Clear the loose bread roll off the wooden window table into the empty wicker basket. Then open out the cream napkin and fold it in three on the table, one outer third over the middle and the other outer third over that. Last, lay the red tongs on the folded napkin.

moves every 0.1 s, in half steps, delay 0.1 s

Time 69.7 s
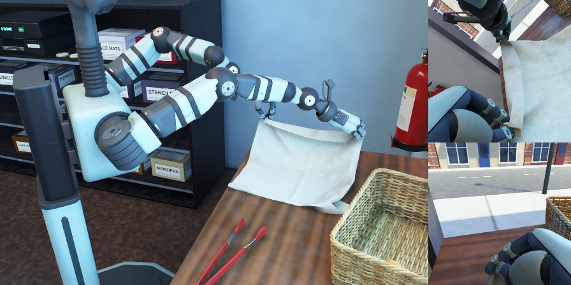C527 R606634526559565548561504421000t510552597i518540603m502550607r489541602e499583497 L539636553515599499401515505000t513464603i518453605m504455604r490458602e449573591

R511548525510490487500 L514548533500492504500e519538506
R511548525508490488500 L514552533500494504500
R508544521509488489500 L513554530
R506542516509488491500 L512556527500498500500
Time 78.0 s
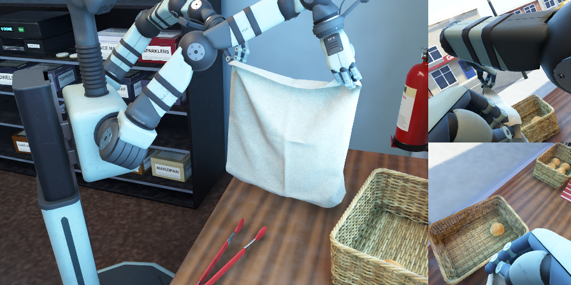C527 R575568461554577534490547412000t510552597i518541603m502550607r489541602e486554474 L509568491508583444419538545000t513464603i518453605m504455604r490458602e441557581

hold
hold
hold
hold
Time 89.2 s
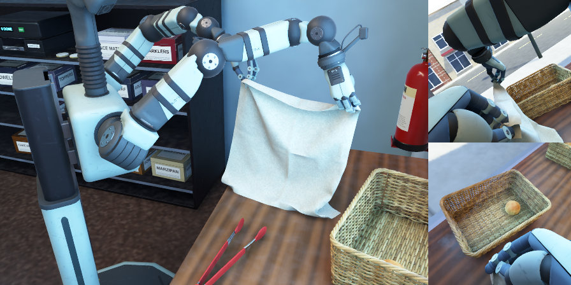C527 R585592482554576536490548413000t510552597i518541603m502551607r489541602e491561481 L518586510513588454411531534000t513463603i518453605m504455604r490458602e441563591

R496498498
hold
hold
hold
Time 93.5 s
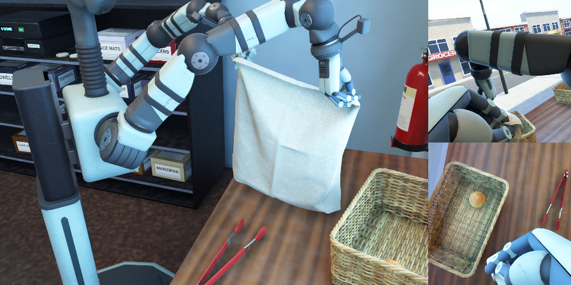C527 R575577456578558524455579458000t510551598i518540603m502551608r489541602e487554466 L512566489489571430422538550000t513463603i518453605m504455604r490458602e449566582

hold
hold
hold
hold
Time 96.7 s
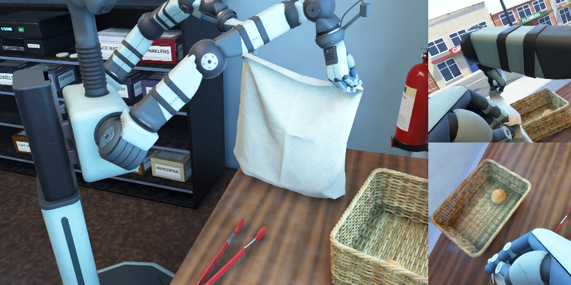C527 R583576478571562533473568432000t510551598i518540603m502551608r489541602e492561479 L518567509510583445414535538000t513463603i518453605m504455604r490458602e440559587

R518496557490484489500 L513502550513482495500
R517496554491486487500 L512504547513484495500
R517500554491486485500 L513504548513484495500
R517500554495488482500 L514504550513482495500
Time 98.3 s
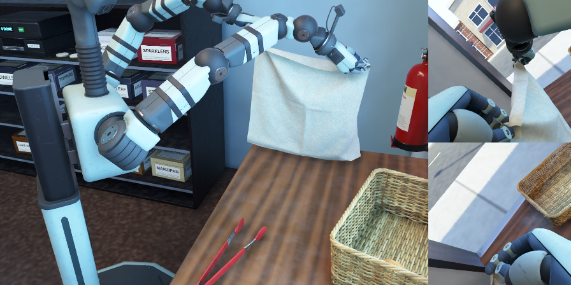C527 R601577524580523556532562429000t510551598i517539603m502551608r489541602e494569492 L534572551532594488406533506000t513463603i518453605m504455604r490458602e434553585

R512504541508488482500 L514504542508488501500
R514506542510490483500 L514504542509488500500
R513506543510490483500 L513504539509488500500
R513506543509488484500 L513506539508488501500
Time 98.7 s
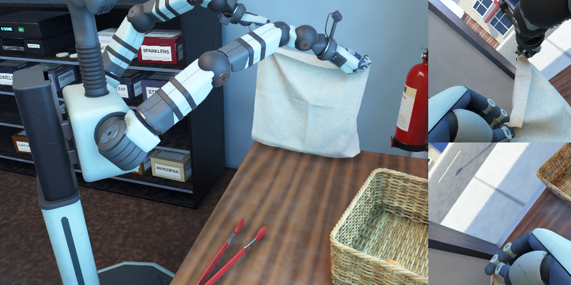C527 R605578533578510562544562435000t510550598i517539602m502550608r489541602e495571491 L537573559532595496405532500000t513463603i518453605m503455604r490458602e435553583

R513504539509490484500 L511504538506488501500
R507502523507494490500 L507502523504492502500
hold
L496498500
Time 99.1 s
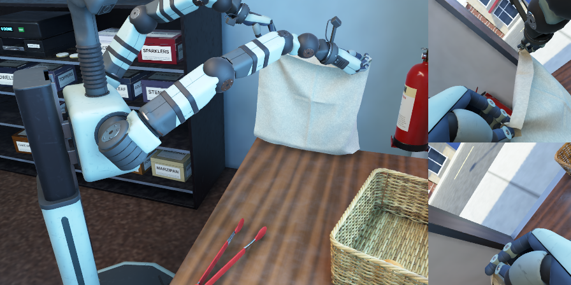C527 R607579540574500567553562442000t510550598i517539602m502550608r489541602e497575492 L540575566530595501405531495000t513463603i518453605m503455604r490458602e437553580

L494498499
hold
hold
hold
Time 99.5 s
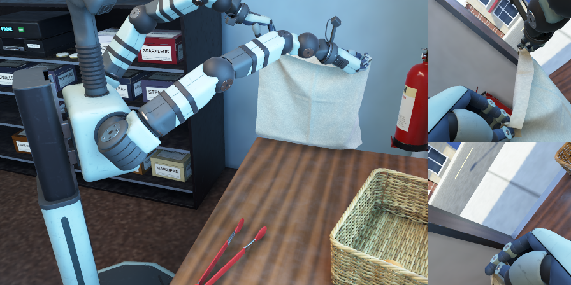C527 R607578540574500567553562442000t510550598i517539602m502550608r489541602e497575492 L540574566531595502405531495000t513463603i518453605m503455604r490458602e437553580

R495500498
R495500496
R495500496
hold
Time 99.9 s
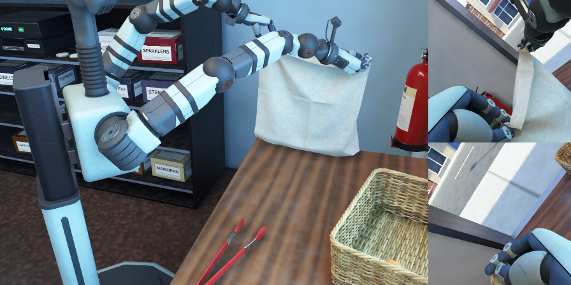C527 R607579539574500567553562442000t510550598i517539602m502550608r489541602e497575492 L540574566531595502405531495000t513463603i518453605m503455604r490458602e437553580

hold
hold
hold
hold
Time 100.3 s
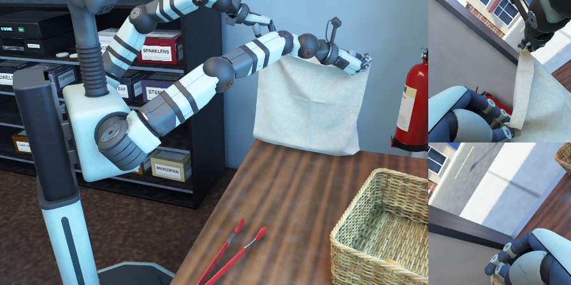C527 R607579540574500567553562442000t510550598i517539602m502550608r489541602e497575492 L540574566531595502405531495000t513463603i518453605m503455604r490458602e437553580

hold
hold
hold
hold
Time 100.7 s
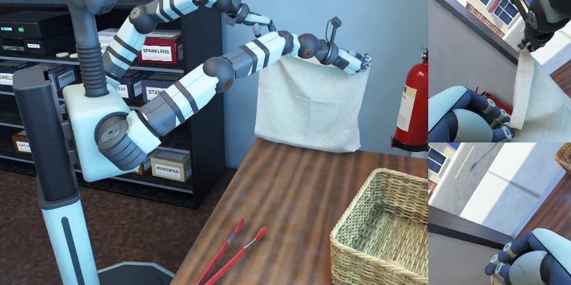C527 R607579539574500567553562442000t510550598i517539602m502550608r489541602e497575492 L540574566531595502405531495000t513463603i518453605m503455604r490458602e437553580

hold
hold
hold
hold
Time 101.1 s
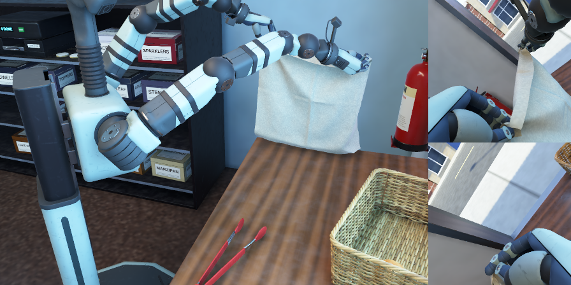C527 R607579539574500567553562442000t510550598i517539602m502550608r489541602e497575492 L540574566531595502405531495000t513463603i518453605m504455604r490458602e437553580

hold
hold
hold
hold
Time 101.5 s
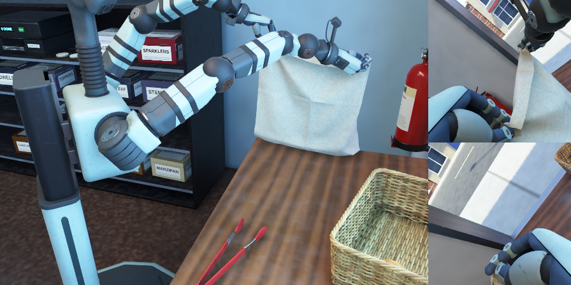C527 R607579539574500567553562442000t510550598i517539602m502550608r489541602e497575492 L540574566531595502405531495000t513463603i518453605m503455604r490458602e437553580

hold
hold
hold
hold
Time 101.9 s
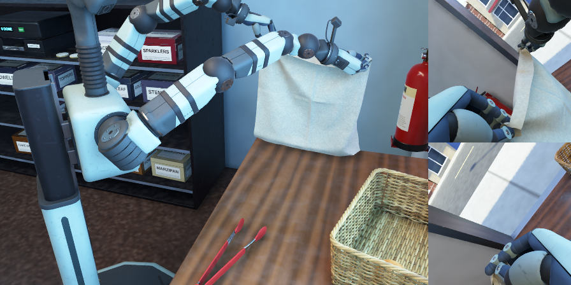C527 R607579540574500567553562442000t510550598i517539602m502550608r489541602e497575492 L540574566531595502405531495000t513463603i518453605m503455604r490458602e437553580

hold
hold
hold
hold
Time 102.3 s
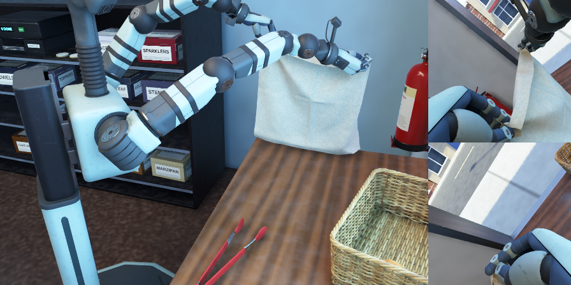C527 R607579540574500567553562442000t510550598i517539602m502550608r489541602e497575492 L540574566531595502405531495000t513463603i518453605m503455604r490458602e437553580

hold
hold
hold
hold
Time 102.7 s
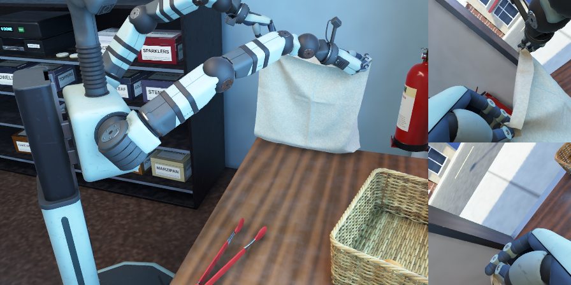C527 R607579539574500567553562442000t510550598i517539602m502550608r489541602e497575492 L540574566531595502405531495000t513463603i518453605m503455604r490458602e437553580

hold
hold
R494510493498500504500 L496514494
R492522488497502507500 L494532489
R491528487496504509500 L494538489
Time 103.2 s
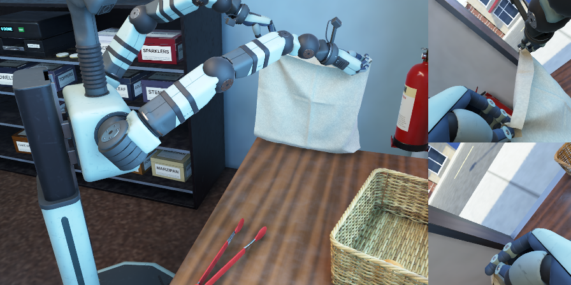C527 R607581539574502567551562441000t510550598i517539602m502550608r489541602e497574491 L540577565531595502405531495000t513463603i518453605m503455604r490458602e436554582

R491528487494504508500 L494538489
R489526482493504510500 L492536483
R487524475492506514500 L490534474499502502500
R485522465491506516500 L487532466500504504500
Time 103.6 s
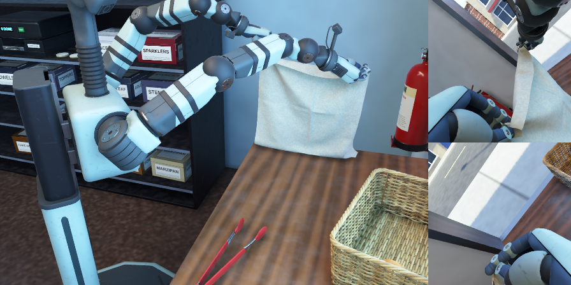C527 R606586536576509565546563437000t510550598i517539602m502550608r489541602e497573490 L539584562531595502405531495000t513463603i518453605m503455604r490458602e436555585

R482522461490508517500 L485530460499504506500
R482522457492510518500 L484530458499504506500
R481522459491508520500 L486530458500504504500e516510494
R482524457491508520500 L486532458500506504500
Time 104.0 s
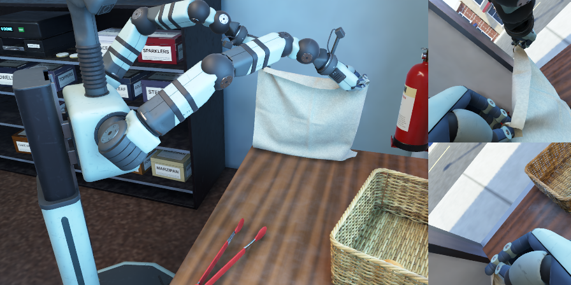C527 R604592528577523559534563430000t510550598i517539602m502550608r489541602e497572489 L536591554527596500404527497000t513463603i518453605m503455604r490458602e437555584

R483526455491508520500 L485532456498506505500
R481530454491508520500 L484532453498506505500
R480530452493508521500 L482536452498508505500
R480532452493508521500 L483538451496508505500
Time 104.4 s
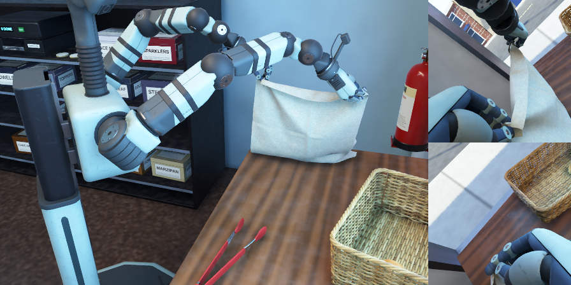C527 R601598518576539552520562424000t510550597i517539602m502551608r489541602e497571487 L533598544523597498403523501000t513463603i518453605m503455604r490458602e440557582

R480534452493508521500 L485538451496508505500
R478536451493508521500 L484538453496510505500
R479536449495508522500 L482538452496510505500
R479536449496508523500 L481538450496508505500
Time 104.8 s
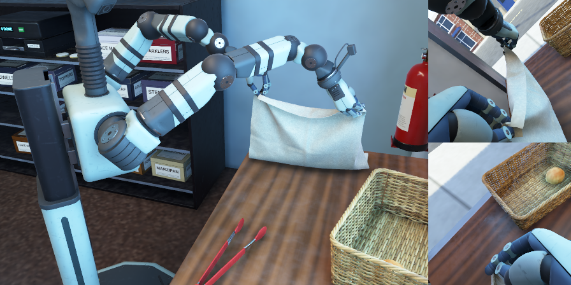C527 R597608505571555544504560420000t510551597i517539602m502551608r489541602e498571484 L530608532519598494402519508000t513463603i518453605m504455604r490458602e444560581

R481532454496508523500 L483534455497508503500
R487520470 L488522473
hold
L496498500
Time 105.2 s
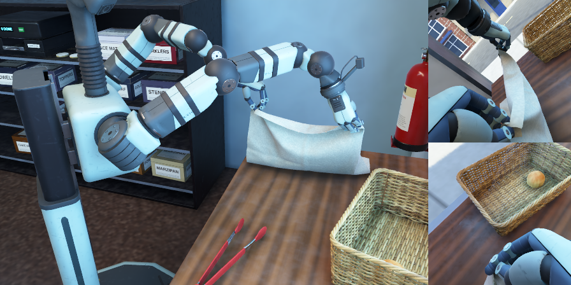C527 R595614497565564540493558419000t510551597i517539602m502551608r489541602e499573484 L527614524517598491402518512000t513463603i518453605m503455604r490458602e446561579

R493498501499500502500
L497498501
hold
R496498500
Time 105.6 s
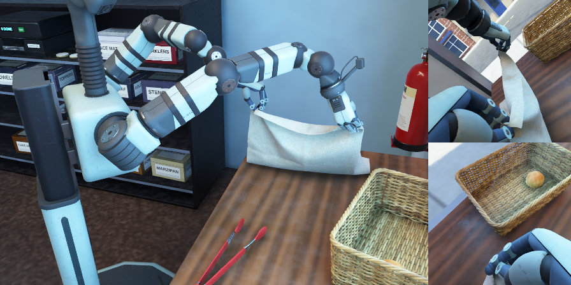C527 R595614497565565540493557418000t510551597i517539602m502551608r489541602e500574484 L527614524517598491402518512000t513463603i518453605m504455604r490458602e446561579

hold
hold
hold
hold
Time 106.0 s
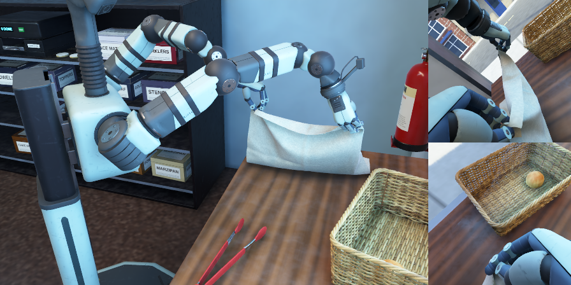C527 R595614497565565540493557418000t510551597i517539602m502551608r489541602e500574484 L527614524517598491402518512000t513463603i518453605m503455604r490458602e446561579

hold
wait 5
R488516479497500503500 L491516485497506501500
R481532460495500506500 L485534469493512501500
R478538451496500509500 L484542462493514501500
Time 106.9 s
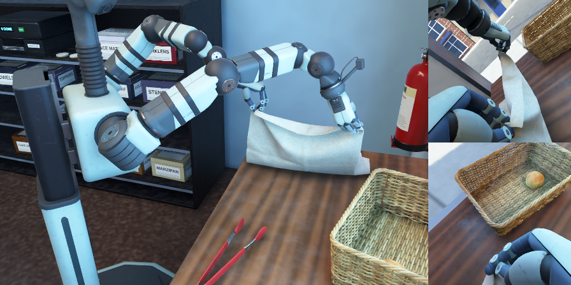C527 R594616495564567539492556418000t510551597i517539602m502551608r489541602e500572480 L526617522516598489403517515000t513463603i518453605m504455604r490458602e447563580

R478538451496500509500 L484540462493514501500e523530508
R478536453494500508500 L483540464493512501500e524532506
R477536454494500508500 L483540464493512501500
R478538457496500509500 L485542465495512502500
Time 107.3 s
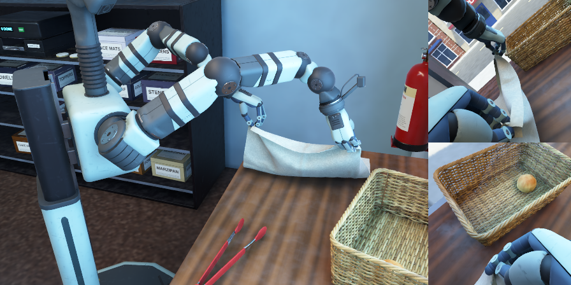C527 R590625484559572537489552416000t510551597i517539602m502551608r489541602e500569470 L523626513514598482404517523000t513463603i518453605m503455604r490458602e451568581

R480540458497500507500 L485542465496512500500
R482542461 L484544467498510499500
R481546465499500502500 L484546468500508500500
R482546468 L484546467500506500500
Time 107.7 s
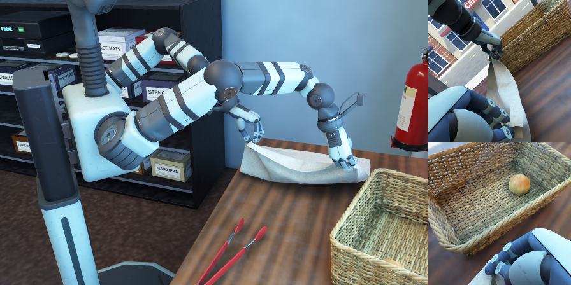C527 R586634475556575535487550415000t510551597i517539602m502551608r489541602e500570461 L520636505511597479406518530000t513463603i518453605m503455604r490458602e455573578

R484546468 L485548469503504499500
R485546469499500502500 L486546472503504499500
R485544471 L488544473504504500500
R486540478497498503500 L488540477506502501500
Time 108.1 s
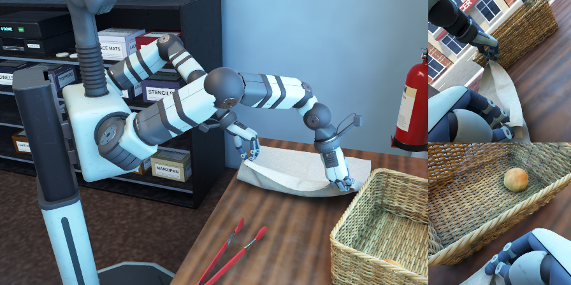C527 R584645468556575535486550414000t510551597i517539602m502551608r489541602e501572454 L518646498511597481408517534000t513463603i518453605m504455604r490458602e459578573

R487538481494498504500 L488538479505500502500
R490536482494498504500 L490538482505500502500e515524472
R490536482496498505500 L492538483507500503500e514526469
R490536482496498505500 L492536483507500503500
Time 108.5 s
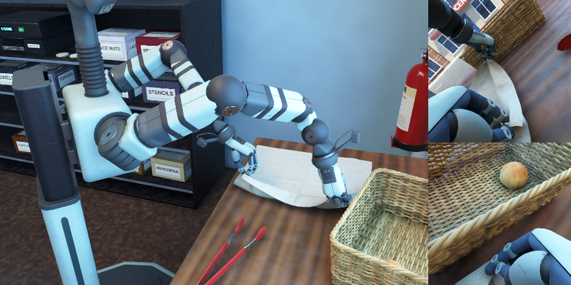C527 R582654463553578533486547413000t510551597i517539602m502551608r489541602e503575452 L516655494509599485407514535000t513463603i518453605m503455604r490458602e461582566

R490532484496498505500 L490534482507500503500
R493518490 L493520490
hold
hold
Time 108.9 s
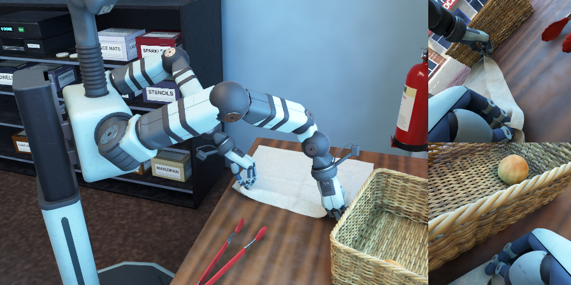C527 R581660460551580532486544411000t510551597i517539602m502551608r489541602e504577451 L515661491507599489407510536000t513463603i518453605m504455604r490458602e462584562

hold
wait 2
R497496501
hold
R497496503
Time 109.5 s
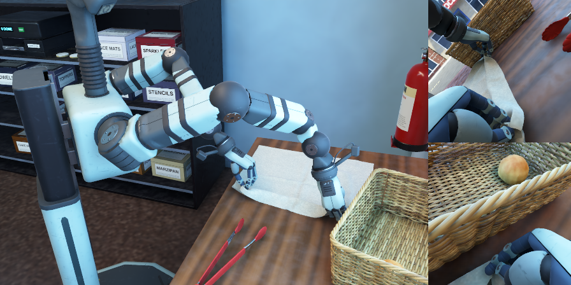C527 R581659460551580532486544411000t510551597i517539602m502551608r489541602e504577451 L515661491507599489407510536000t513463603i518453605m504455604r490458602e462584562

hold
hold
hold
R488500492494498504500 L490502493492496503500
R481504483488496508500 L481506485483494508500
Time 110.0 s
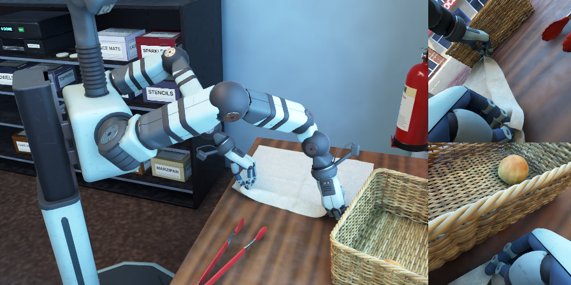C527 R580660460549581531486543411000t510551597i517539602m502551608r489541602e503577452 L514661490506599487407510534000t513463603i518453605m504455604r490458602e463584562

R476506480484496510500 L476508485481494509500
R473506481485496513500 L477506487481494507500
R474504486485496513500 L476504489484492506500
R472502485485496513500 L473502492485492504500
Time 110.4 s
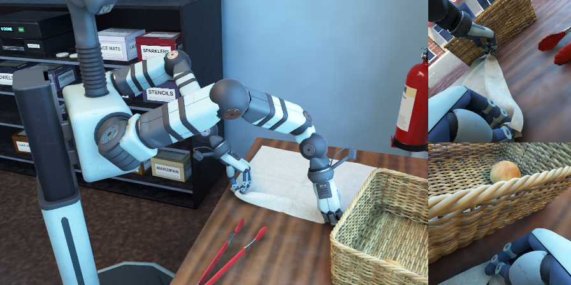C527 R575661456542587524486533407000t510551597i517539602m502551608r489541602e504577453 L510663487502597475405509529000t513463603i518453605m504455604r490458602e463587565

R471502487485494513500 L472504494485492504500
R470502489484494515500 L473504497488492503500
R471502491484494515500 L472502498488492503500
R473502492485496513500 L474502499488492503500
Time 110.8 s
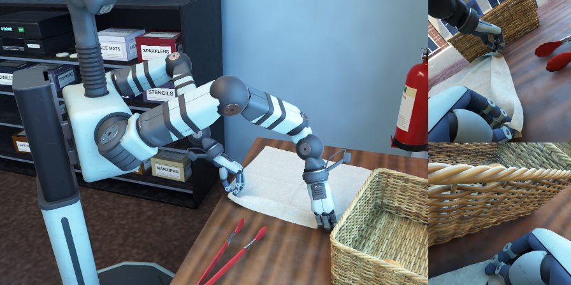C527 R568663452530594514488518403000t510551597i517538602m502551608r489541602e504576458 L504663486501593464403509521000t513463603i518453605m503455604r490458602e464590569

R482500496490498507500 L483500499
R492500499497498503500t504500501
R496498498
hold
